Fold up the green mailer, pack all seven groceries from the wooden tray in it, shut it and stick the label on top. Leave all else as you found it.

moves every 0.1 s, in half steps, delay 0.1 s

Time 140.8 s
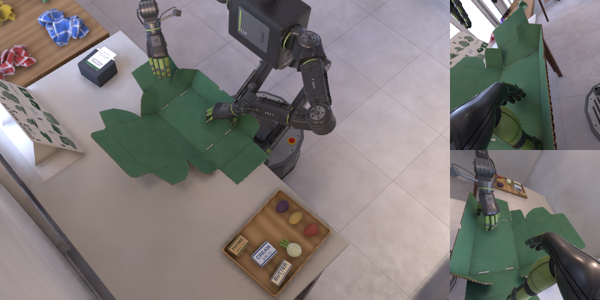C560 R449879567509600498518496402096t515487623i521606624m504606625r487607621l472604602e430856662 L505925533497600501593503465088t515505624i521402625m504401625r487401621l472402606e588851485

R527486480499502508500e494476473
R524488484499502506500e494478477
R517490489501502506500e497482482
R513490492e498486484
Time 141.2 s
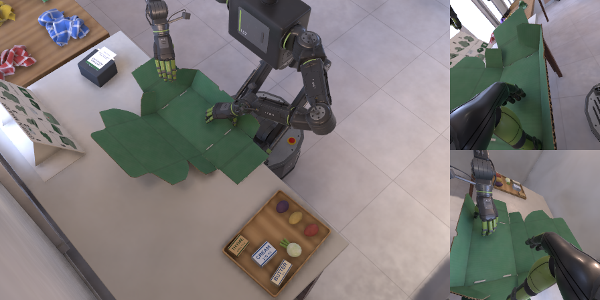C560 R455876562503600497516497401096t515487623i521606624m504606625r487607621l472604602e428851656 L505925533497600501593503465088t515505624i521402625m504401625r487401621l472402606e589851485

R509494495498500502500e499490492
R506498499498500502500
R502498502
hold
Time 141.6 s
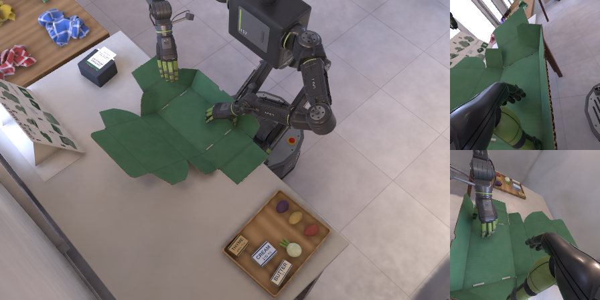C560 R456875560500600497516497401096t515487623i521606624m504606625r487607621l472604602e428848654 L505925533497600501593503465088t515505624i521402625m504401625r487401621l472402606e588851485

hold
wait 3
R501498504
hold
hold
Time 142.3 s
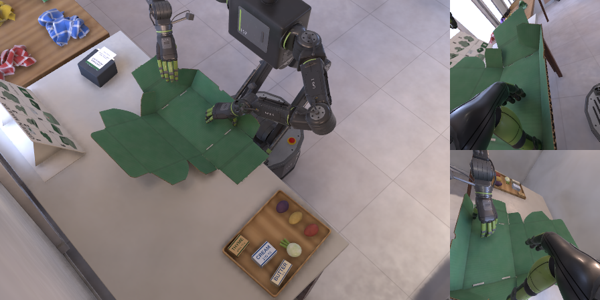C560 R456875561500600497516497401096t515487623i521606624m504606625r487607621l472604602e428848654 L505925533497600501593503465088t515505624i521402625m504401625r487401621l472402606e588851485

hold
R510514488500498500500t500503501i500498500m500499500r500498500l500499501
R520532475500494500500t500510503i500495502m500497501r500495500l501497502
R527548463500490500500t500507502i500496501
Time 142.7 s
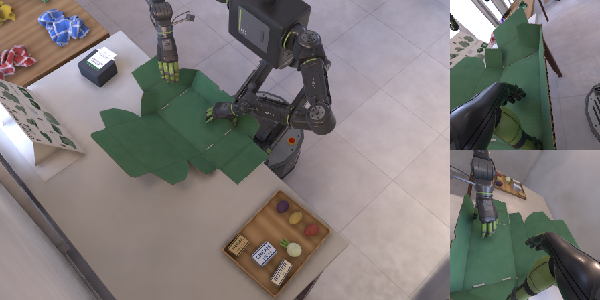C560 R458877559501600497517497402096t515489623i521604624m504606625r487606621l471604602e428849654 L505925533497600501593503465088t515505624i521402625m504401625r487401621l472402606e588851485

R530556457500490500500t500520504i500489503m500492501r500495500l501496502
R532562457500490500500t500500499i500497500m500496499l500498501
R528566459500490500500t500499499i500498500r500496500l500498501 L500494502t500499501i500501501m500501500r500502500l500499500
R523572468t500495499m500501500 L500476500
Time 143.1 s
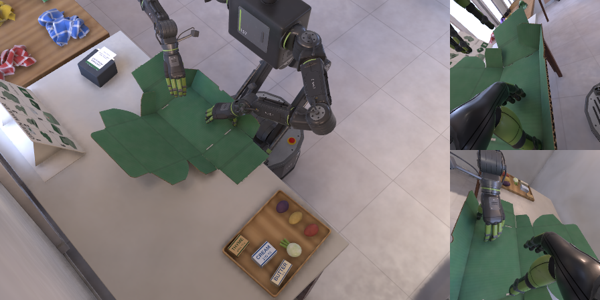C560 R464890550501600498525498403083t515500626i521597626m504599626r487601621l472600605e427855644 L505925533497600501593503465088t515505624i521402625m504401625r487401621l472402606e588851485

R519576479498496500500t500511502i500494501m500498501l500498501 L500452498t500501500i500499500m500499500r500499500l500498499
R512580488t500500499i500499499m500497500r500499500e505536491 L497426494t500501500i500499500m500499500
R507582495t500497498i500499499r500498500 L495412493t500503500i500497500m500497500r500496500l500498499
R506582499t500493498 L498410484r500498500
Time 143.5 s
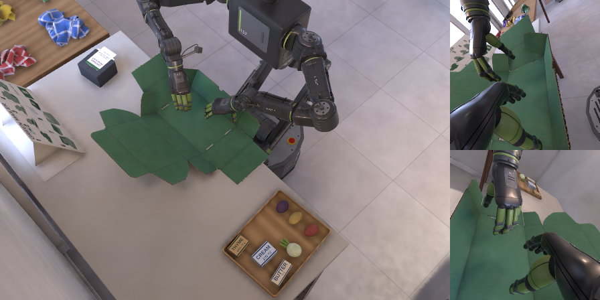C560 R467907545501600498528498404078t515502626i521594626m505597626r487598621l472598606e428863638 L504913532497600501593503465089t515506625i521401625m504401625r487400621l472401605e590845485

R506578499t500502500i500497500m500498500 L501414469t500503500i500497500m500496500r500497500l500498499
R504562497t500500499i500500501m499499500 L510430448502502502500l500498499
R504540497t500500499i500501500 L518446430503504504500t500503499i500498499m500497500r500497500l500497499
R502526500i500502500 L522464420503504506500
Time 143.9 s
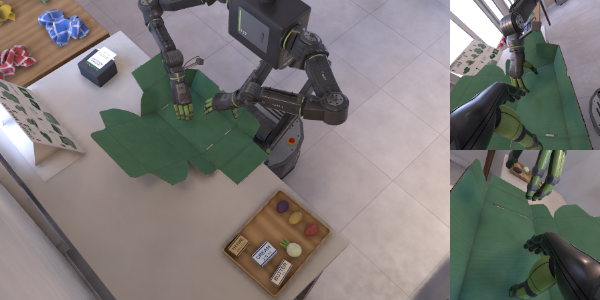C560 R468923545501600498527498404080t515500625i521595626m504596625r487597621l472598606e430871638 L505897523496600502593504464096t515509624i521397625m504397626r487397622l472398604e598838487

R500518502t500499500 L523476413501504506500t500502499i500497499m500498499r500497500l500498499
R498516502 L523484411501504504500m500498500
R498516502 L518486410501504504500t500502500m500498500r500498500
R499522504l500499500 L516490410499506504500
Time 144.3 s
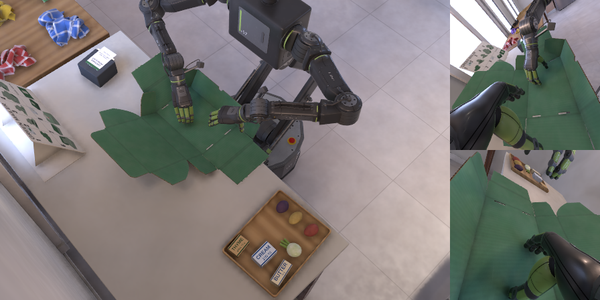C560 R468926544501600497527497404084t515497624i521596626m504596625r487597621l472598606e431873638 L510892504492600503592509461096t515511623i522394624m504395625r487394621l472397603e609842490

R499528506 L518494410499508504500l500499499e509504503
R497530509 L516498410497510505500
Rt500504501 L514504409495512505500
Rm501501501 L512506411493514505500
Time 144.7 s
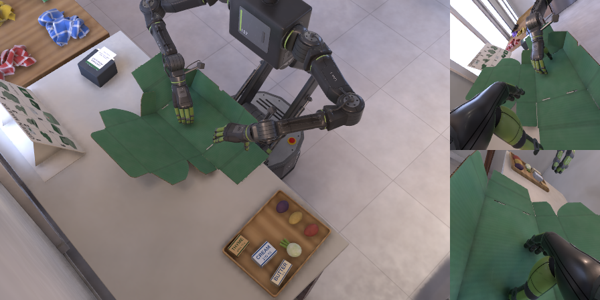C560 R468926543500600498527498404085t515495624i521596626m504595625r487597621l472597606e431873637 L514891484488599503589512455096t515512623i522394624m504394625r487393621l473398604e611843490

Rt499505502m501501501 L512504411493514505500
L512504409492512503500
Rt499506501m500502501 L513506413492512503500
L508504434494510503500e466500491
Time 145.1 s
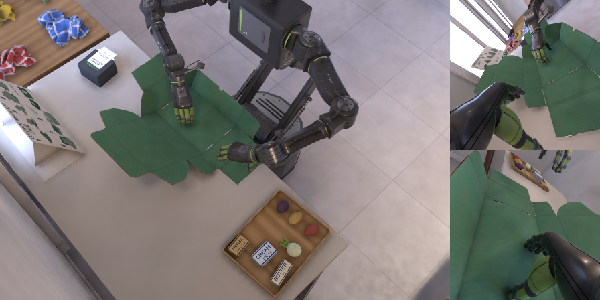C560 R468926543500600498527498404085t516496625i521596626m504595625r487597621l472597606e431873637 L517892464484599500583513446096t515512623i522394624m504394625r487393621l473399604e606846488

Rt499505501i500498501m500500501 L503502457496506503500e475496494
Rt500511502i500495501m500498501e501508508 L501498480
Rt500513502i500493501 L499498494
Rt500515501i500494500m500497500
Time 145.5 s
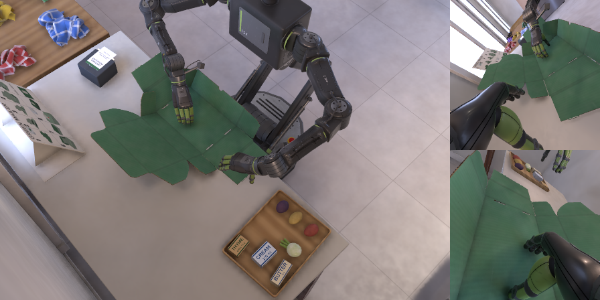C560 R468926544500600498527498404083t516496625i521593626m504595625r487597621l472597606e431873637 L519893456482598499581514443096t515512623i522394624m504394625r487393621l473399604e601846487

Rt500518501i500494500m500496500
hold
Rt500515501i500496500
Rt500511501i500499500m500499500 L496498501
Rt500507501i500501500 L494500501
Rt500506501i500502500m500500501
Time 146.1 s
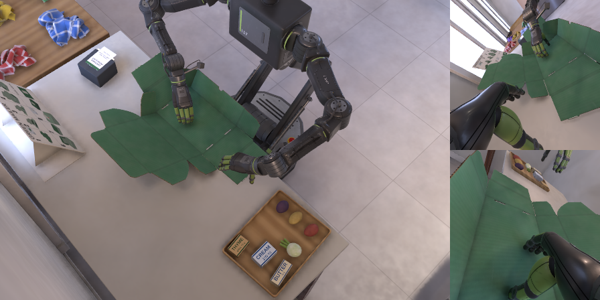C560 R468926544500600498527498404081t516497624i521591626m504594625r487597621l472597606e430873637 L518893456483598498581513443096t515512623i522394624m504394625r487393621l473399604e601846487

Rt499505501
Rt499504501i500503500m500501501
L498498502
Rt499504500m500502500
Lt502499501i500499499
Lt525484503i501490495m500494499r500498500
